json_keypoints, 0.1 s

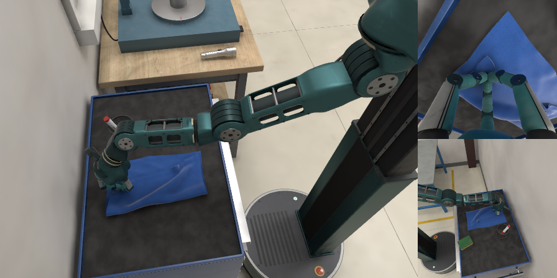R 709 -26 22, 0 0 -100, -96 -28 0, 0, tips 0 -9 148, 8 4 148, -7 4 148. Camera 508 458 927, -9 -56 -82, -99 15 0
{"arm": {"points": [709.7, -26.0, 142.0, 718.9, -23.2, 22.0, 699.5, -28.8, 22.1], "thumb": [0.0, -8.7, 148.3], "index": [7.5, 4.3, 148.0], "middle": [-6.8, 3.9, 148.1]}}

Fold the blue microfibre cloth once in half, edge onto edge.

{"arm": {"points": [710.0, -32.1, 149.9, 731.3, -27.1, 30.3, 694.0, -38.1, 29.5], "thumb": [0.0, 11.2, 135.2], "index": [-17.5, -9.7, 127.0], "middle": [19.1, -11.0, 125.9]}}
